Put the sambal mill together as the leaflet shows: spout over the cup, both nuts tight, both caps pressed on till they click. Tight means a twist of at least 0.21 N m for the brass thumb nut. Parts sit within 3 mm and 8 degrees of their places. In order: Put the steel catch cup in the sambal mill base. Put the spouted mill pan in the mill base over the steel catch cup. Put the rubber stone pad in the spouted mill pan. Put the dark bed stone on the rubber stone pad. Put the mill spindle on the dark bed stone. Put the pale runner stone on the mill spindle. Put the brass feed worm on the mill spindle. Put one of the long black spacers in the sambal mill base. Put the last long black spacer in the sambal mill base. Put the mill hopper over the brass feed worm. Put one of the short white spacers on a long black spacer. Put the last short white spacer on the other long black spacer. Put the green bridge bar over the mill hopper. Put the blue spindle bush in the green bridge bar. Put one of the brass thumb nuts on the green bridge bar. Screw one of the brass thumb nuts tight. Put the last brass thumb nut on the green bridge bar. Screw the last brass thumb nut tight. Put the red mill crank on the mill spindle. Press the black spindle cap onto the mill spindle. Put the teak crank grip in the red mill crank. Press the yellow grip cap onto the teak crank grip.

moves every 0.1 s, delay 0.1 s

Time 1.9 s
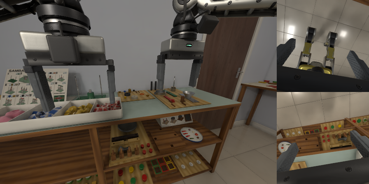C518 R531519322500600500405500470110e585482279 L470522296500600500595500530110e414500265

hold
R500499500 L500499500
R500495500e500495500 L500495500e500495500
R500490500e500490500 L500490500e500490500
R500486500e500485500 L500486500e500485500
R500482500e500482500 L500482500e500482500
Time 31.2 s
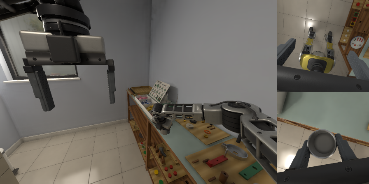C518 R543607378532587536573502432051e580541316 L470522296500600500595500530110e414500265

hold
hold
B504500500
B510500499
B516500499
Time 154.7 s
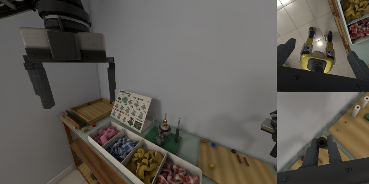C518 R665588339557578524539500408019e627543254 L470521296500600500595500530110e415499265

R451484522500492501500e498502513
R452483522500492500500
R453483521500491500500
R452484521500491500500
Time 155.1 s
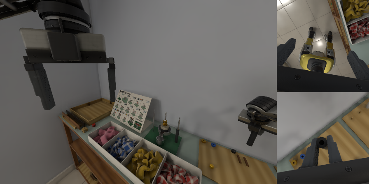C518 R644581349554579531550500413019e626543260 L470521296500600500595500530110e415499265

R452484521500492500500
R453483521500492500500
R453483521500492501500
R453483521500492501500
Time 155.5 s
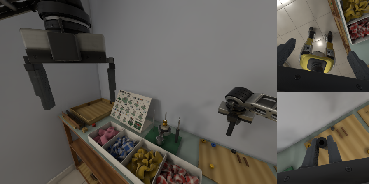C518 R622574357549579538561500420019e624541270 L470521296500600500595500531110e415499265

R453483521500491500500
R453484521500491500500
R453483521500492500500
R453483520500492500500e480488530
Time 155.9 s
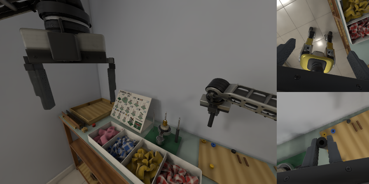C518 R601566367544579543570500429019e618539283 L470521296500600500595500530110e415499265

R453483521500491500500
R453483521501491500500
R452485521500492500500
R452488521500492500500
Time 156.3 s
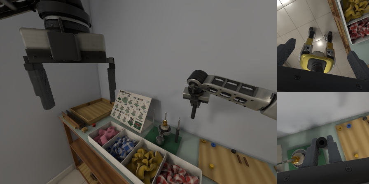C518 R580559376538579549579500439019e608534296 L470521296500600500595500530110e415499265

R451491522501492500500
R451493522501491500500
R450495522500491500500
R450497522500492500500
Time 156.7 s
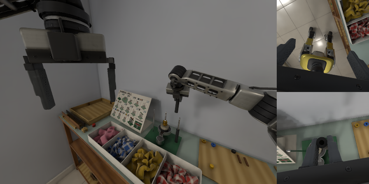C518 R558555385531579553586500449019e594530308 L470521296500600500595500531110e415499265

R451502522501492500500
R453508521501492500500
R459510518500492501500
R468509514500494500500
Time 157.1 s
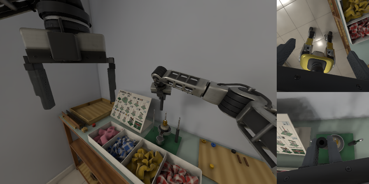C518 R536557394525579556592500460019e577529316 L470521296500600500595500530110e415499265

R476507510501496500500
R483504507501497500500
R490502505
R496501502500499500500
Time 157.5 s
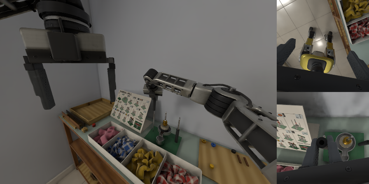C518 R527559398521579558594500466019e568530319 L470521296500600500595500530110e415499265

hold
hold
hold
hold
R504500510
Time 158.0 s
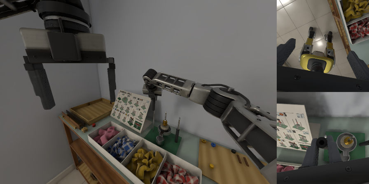C518 R526559399521579558594500466019e567530319 L470521296500600500595500530110e415499265

R508500519
R507502519
R505503515
R504505510
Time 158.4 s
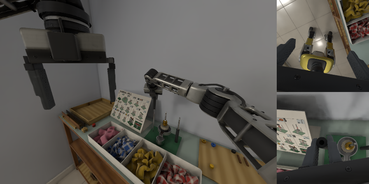C518 R528560405521579558594500466019e563530319 L470521296500600500595500531110e415499265

R502507505
R501506502
R500504500
R500503500
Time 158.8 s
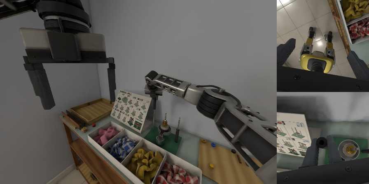C518 R529562408521579558594500466019e562531320 L470521296500600500595500531110e415499265

R501503500
R500502500
R499502501
R499501500
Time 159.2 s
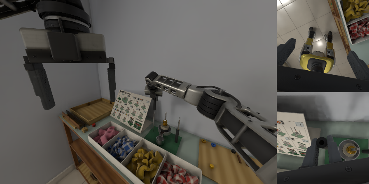C518 R529564408521579558594500466019e562532320 L470521296500600500595500530110e415499265

hold
hold
R501501500
R501502500
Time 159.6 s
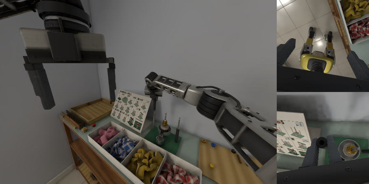C518 R529564408521579558594500466019e562532320 L470521296500600500595500531110e415499265

R500503500
hold
hold
hold
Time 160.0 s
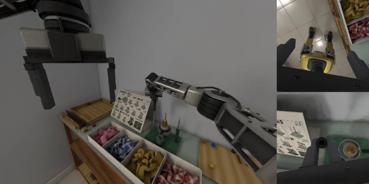C518 R529565408521579558594500466019e562533320 L470521296500600500595500531110e415499265

R500504500
R500508500
R500509500
R500506500
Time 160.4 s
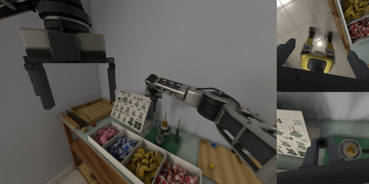C518 R529567408521579558594500466019e563533320 L470521296500600500595500530110e415499265

R502503500
R504503500
R504504501
R502504501
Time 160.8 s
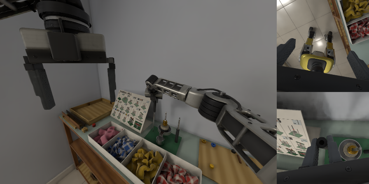C518 R530568408520578559594501466019e564534320 L470521296500600500595500530110e415499265

R498504500
R495504500
R495504500
R497504500
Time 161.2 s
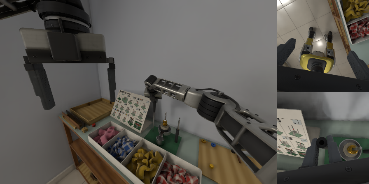C518 R529568408522578558594499466019e562534320 L470521296500600500595500530110e414499265

R500501500
R501502500
R501501501
R501500501
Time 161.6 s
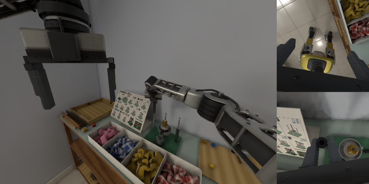C518 R529569408521579558594500466019e563535320 L470521296500600500595500531110e415499265

hold
hold
R500509500
R500519500
R501529500
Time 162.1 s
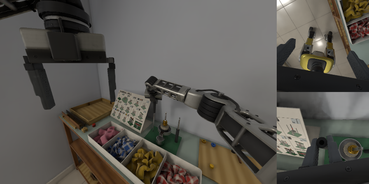C518 R529571408521579558594500466019e563535320 L470521296500600500595500531110e415499265

R501535500
R500540500e500514501
R500543500
R500543500
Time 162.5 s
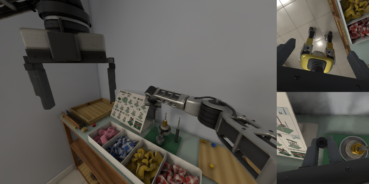C518 R529586408521579558594500466019e564542320 L470521296500600500595500530110e415499265

R500542500
R500537500
R500530500
R500522500
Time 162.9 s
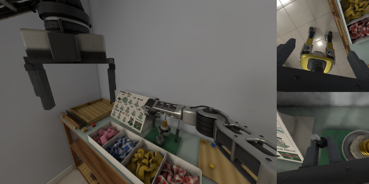C518 R529604408521579558594500466019e562550320 L470521296500600500595500531110e414500265

R500516500
R500512500
R500508500
R500504500
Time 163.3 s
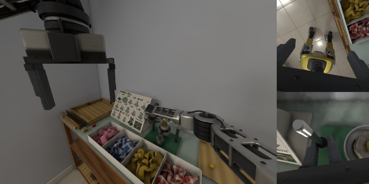C518 R529612408521579558594500466019e561554320 L470521296500600500595500531110e414500265

hold
hold
R500502500500500500517
hold
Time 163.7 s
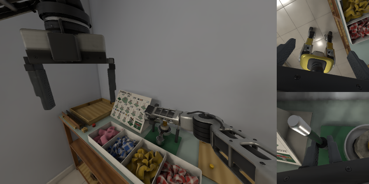C518 R529613408521579558594500466020e560554320 L470521296500600500595500531110e414500265

hold
hold
R500492500
R500480500
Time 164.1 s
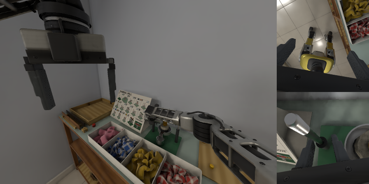C518 R529613408521579558594500466036e560554319 L470521296500600500595500531110e414500265

R500467500
R500456500
R501450500
R501447500499502500500
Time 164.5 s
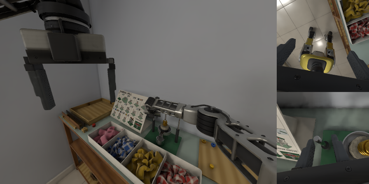C518 R529597408521578558594500466036e563548320 L470521296500600500595500531110e414500265

R509451495499506500500
R521460485499511500500
R535471477499514501540
R542481472499515501540
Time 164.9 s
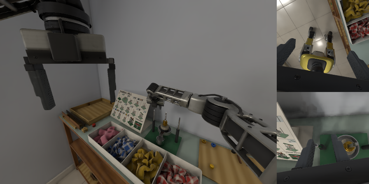C518 R536577403527579555590500456037e567539320 L470521296500600500595500530110e415500265

R545489469499516500540
R546496468498516500534
R547501469498516501500e535497483
R547502469499516501500
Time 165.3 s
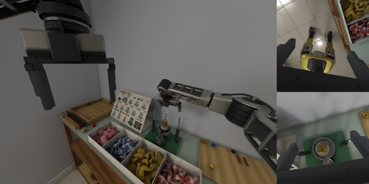C518 R556573390538580546577500436110e583536314 L470521296500600500595500531110e415499265

R546504469499516501500
R546506468499515501500
R546509468498515501500
R545512469498516501500
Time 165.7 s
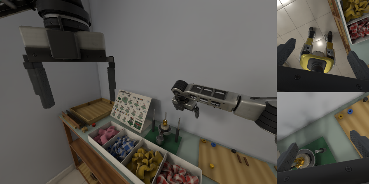C518 R577574376546581535560501420110e598536305 L470520296500600500595500530110e415499265

R544514470499516501500
R544515470499515501500
R544516470499515501500
R544516470499516501500
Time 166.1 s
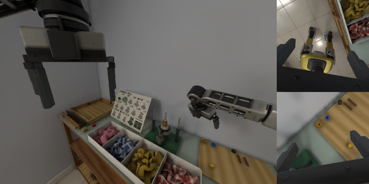C518 R596580363551583522539500408110e610539294 L470520296500600500595500530110e415499265

R544516470499516501500
R544515470500515501500
R543515469500515501500
R544515469499515501500
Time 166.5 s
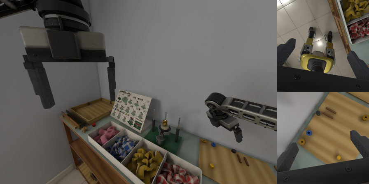C518 R616587349554584510516501401110e619541282 L470521296500600500595500530110e415499265

R544516470499515501500
R543516471500515501500
R543515471500515502500
R543515470500515502500
